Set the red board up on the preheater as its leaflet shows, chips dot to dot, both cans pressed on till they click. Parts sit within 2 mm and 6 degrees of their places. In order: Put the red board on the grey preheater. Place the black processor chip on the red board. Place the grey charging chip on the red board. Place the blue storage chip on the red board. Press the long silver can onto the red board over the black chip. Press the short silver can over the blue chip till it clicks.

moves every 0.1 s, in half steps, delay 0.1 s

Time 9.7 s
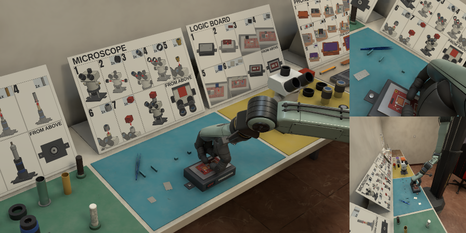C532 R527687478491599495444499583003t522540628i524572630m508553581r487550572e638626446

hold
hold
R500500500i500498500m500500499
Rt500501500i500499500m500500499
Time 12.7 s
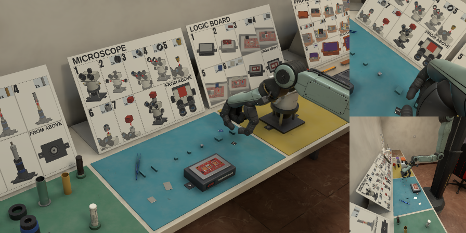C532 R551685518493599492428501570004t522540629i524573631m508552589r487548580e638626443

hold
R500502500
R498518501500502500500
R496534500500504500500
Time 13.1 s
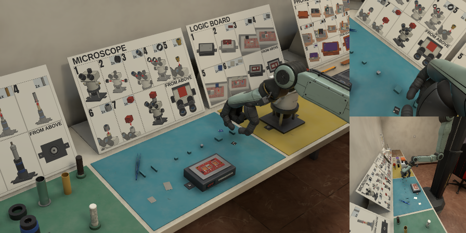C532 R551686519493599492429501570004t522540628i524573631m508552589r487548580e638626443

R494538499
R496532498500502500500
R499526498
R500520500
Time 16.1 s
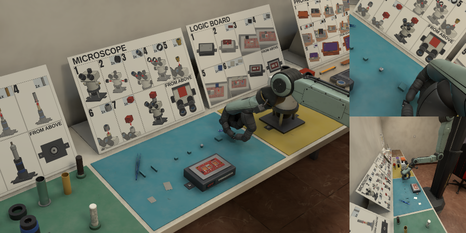C532 R549690517493599492431501572000t522541629i524569631m508552584r487549575e638626443

R457484423500512500500
R451486418500512500500
R451488418500512500500
R451490415498512501500
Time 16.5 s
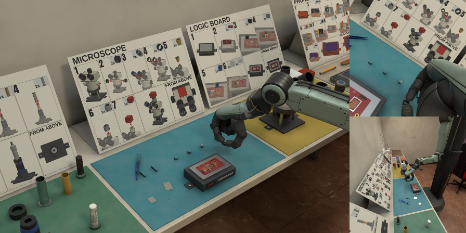C532 R539686501493600494437500578000t522541629i524569631m508552584r487549575e641626443

R451490415498512501500
R457494423497510499500
R465502437497508499500
R476510458498506501500
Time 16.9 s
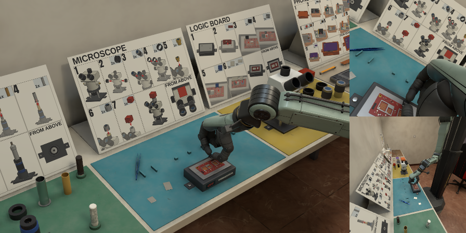C532 R527684481492600495445500584000t522541629i524569631m508552584r487549575e637626447

R486514478
R494512490497500499500
R497506495
hold
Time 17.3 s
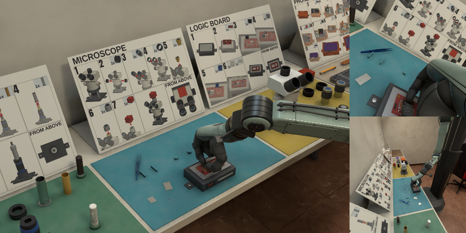C532 R524686477492600494447501585000t522541629i524569631m508552584r487549575e635626447

R499502498
hold
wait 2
R500502500
hold
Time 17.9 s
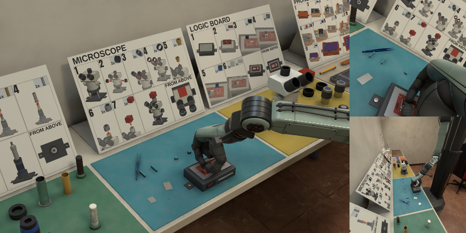C532 R524686476492599494447501585000t522541629i524569631m508552584r487549575e635626447

R500502500
R500502500
R500502500
hold
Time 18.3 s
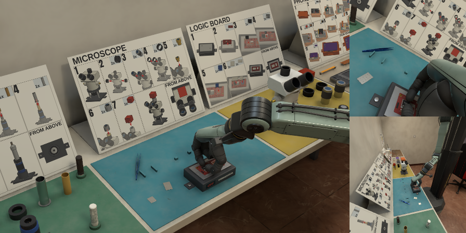C532 R524687476492599494447501585000t522541629i524569631m508552584r487549575e635626447

hold
Rt500501499i500499499
Rt500499500i500499500
Ri500501500
Rt500499500
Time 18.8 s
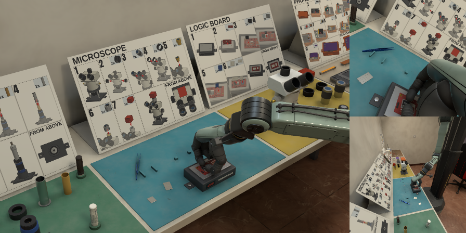C532 R524687476492599494447501585001t522541629i524569631m508552584r487549575e635626447

Rt500499500i500502500
Rt500498500i500502500
R500498500t500499500
R500494500t500499500
R503488501t500501500i499501500m500500502r500500502
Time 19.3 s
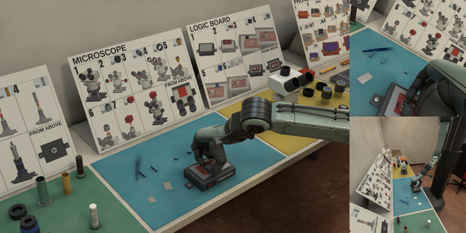C532 R524687476492599494447501585003t522539629i524571631m508552584r487549575e635626447

R505482504m500500504r500499503
R508480505i500500499m500499504r500499504
R508480505t500501500m500500503
R508484505m500500502
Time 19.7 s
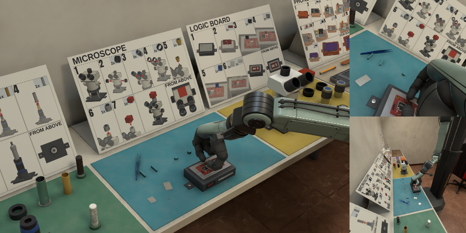C532 R525683477492599494447501585003t522540629i524572631m508552587r487548578e636626447

R505490504r500500501
hold
hold
hold
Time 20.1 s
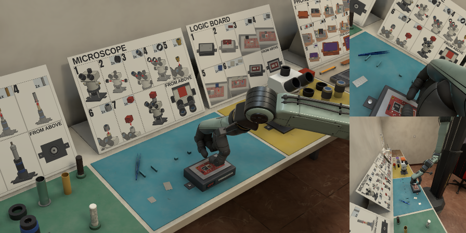C532 R526681478492599494447501585002t522541629i524572630m508552589r487548580e637626447

R500490512500512500500
R499482524500526500500
R498488534500540500500
R497498540500554500500
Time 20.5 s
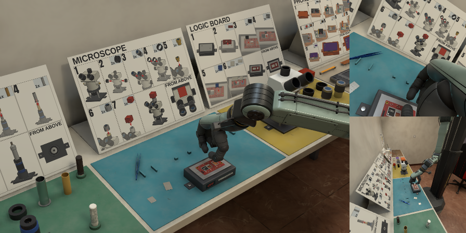C532 R526679481491599495459501591002t522541629i524572630m508552589r487548580e635626447

R496504547502562499500
R496506550502564499500
R495506553502566499500
R495508553502566499500
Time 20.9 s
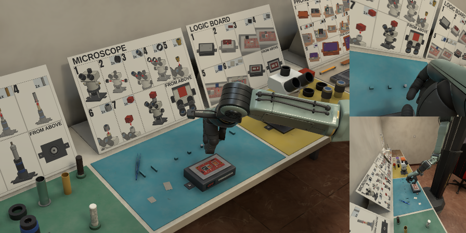C532 R525680494489599500511501599002t522541629i524572630m508552589r487548580e618625450

R495508553499566498500
R497508552499566498500
R496508550501562497500
R496510543502556499500
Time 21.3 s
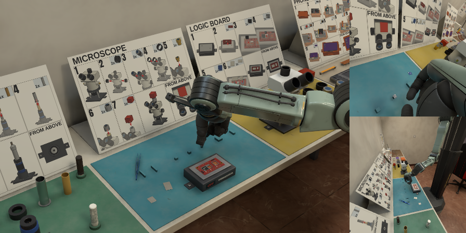C532 R524682507491599505557501582002t522541629i524572630m508552589r487548580e600620455

R497516533502544499500
R499518524499530498500
R500512514499514498500
R500506507
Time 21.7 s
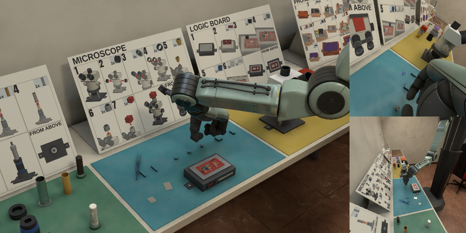C532 R524685513493599507575501566002t522541629i524572630m508552589r487548580e590615460

hold
hold
R503494482500488500500
R504490462500474500500
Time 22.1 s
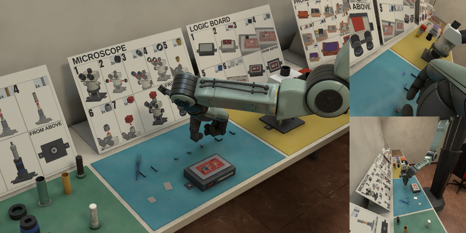C532 R523685512493600507573501569002t522541629i524572630m508552589r487548580e592616459

R506488454501468502500
R507488451501468502500
R507488451500468500500
R505488452500466500500
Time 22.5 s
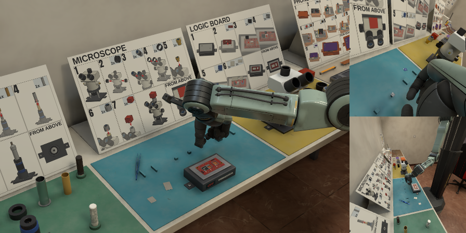C532 R525683502491599505556501583002t522541629i524572630m508552589r487548580e600620454

R505488452500466500500
R506488454500468500500
R506490456500470500500
R504492462498472501500
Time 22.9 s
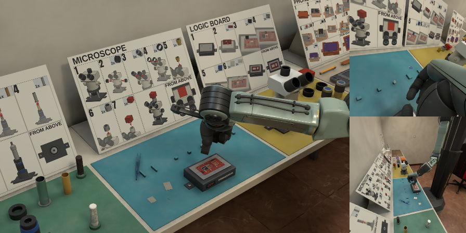C532 R526680489490599503531500595002t522541629i524572630m508552589r487548580e613624449

R502496477498484501500
R501498490
hold
hold
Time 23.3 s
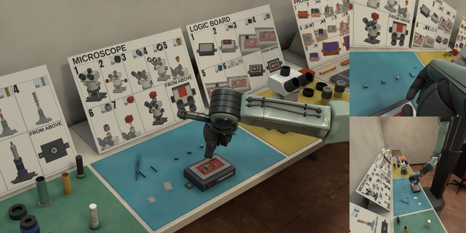C532 R526679486489599502524501597002t522541629i524572630m508552589r487548580e616624448

hold
R499502517500514500500
R497504533500528500500
R495506541499534498500
R495506541499538498500
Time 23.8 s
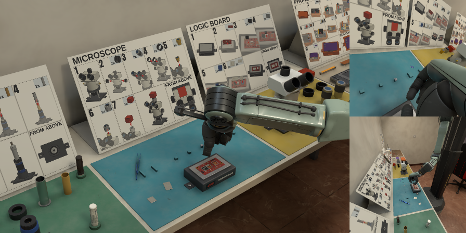C532 R526679490489599503534501594002t522541629i524572630m508552589r487548580e613624449

R495504541500538500500
R497502540502538499500
R497504540502538499500
R494506539500536500500
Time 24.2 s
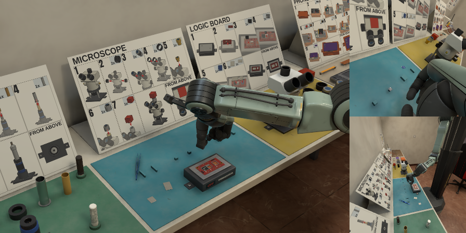C532 R525681501491599506563501578002t522541629i524572630m508552589r487548580e598619454

R494508539500536500500
R495508541500536500500
R495514534500530500500
R497518525499524498500
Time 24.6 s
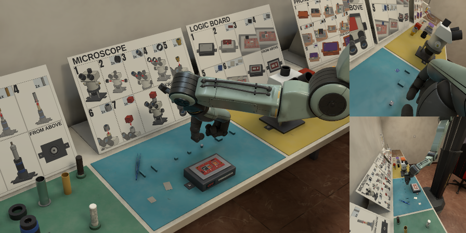C532 R524682509493599508580501560002t522541629i524572630m508552589r487548580e590615459

R500514514500514500500
R500506507
hold
hold
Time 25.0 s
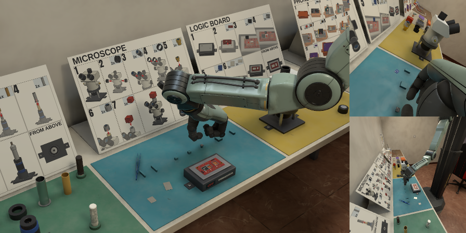C532 R524685513494599509586501551002t522541629i524572630m508552589r487548580e585612463

hold
hold
R498516501
R496530505
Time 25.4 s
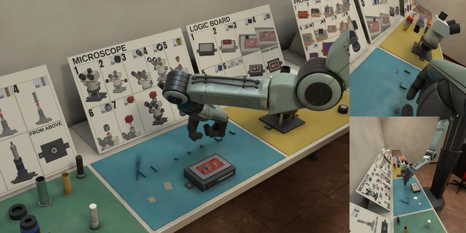C532 R524686513494599509586501551002t522541629i524572630m508552589r487548580e585612462

R497530507
R499526506
R499520503
R500516500500500500500
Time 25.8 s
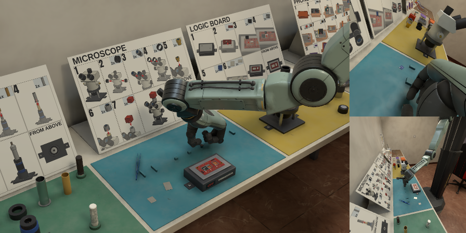C532 R523692514494599509586501551002t522541629i524572630m508552589r487548580e582610464

R500512500
R500508500
hold
R500500500
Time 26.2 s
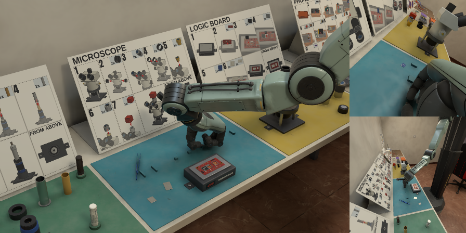C532 R523695514494599509586501551002t522541629i524572630m508552589r487548580e581609464

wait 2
Rt500503500i500497500
Rt500505500i500495500
hold
Rt500504500i500495500
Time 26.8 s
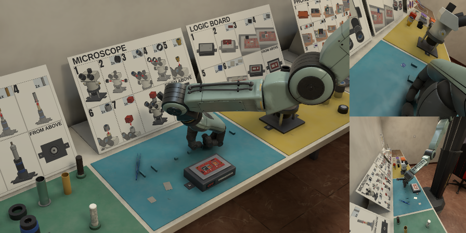C532 R523695514494599509586501551000t522545629i524568631m508552589r487548580e581609464

Rt500499500i500495500
Rt500500499i500499499
Rt500501499m500501498r500500498
Rt500503499i500499499m500500497r500500497
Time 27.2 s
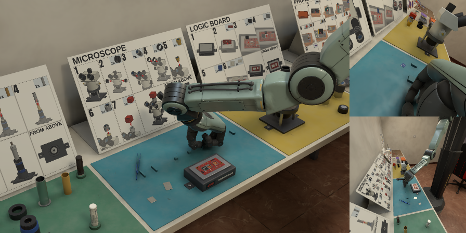C532 R523695514494599509586501551000t522545628i525566630m508552588r487548579e581609464

Rm500500497r500500497
Rm500500497r500501497
Rt501502499
hold
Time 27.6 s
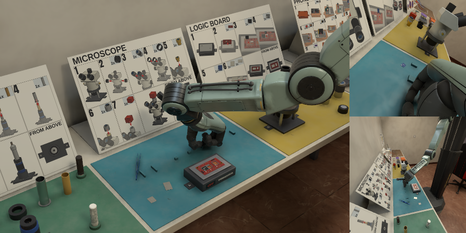C532 R523695514494599509586501551000t522545629i525566630m508553585r487549575e581609464

hold
R500498500
R500496500
R500494500
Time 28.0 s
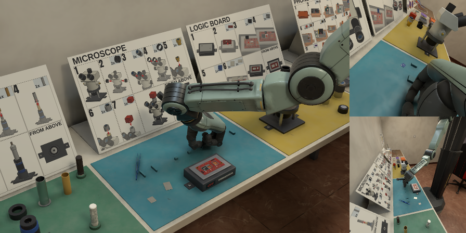C532 R523694514494599509586501551000t522545629i525566630m508553584r487549575e581610464

R500492500
R500488500
R500484500
R503482501
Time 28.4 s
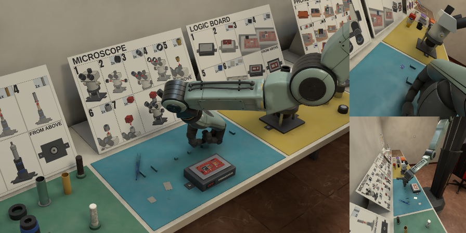C532 R523692514494599509586501551000t522545628i525566630m508553584r487549575e581610464

R501482502
R500490500
hold
hold
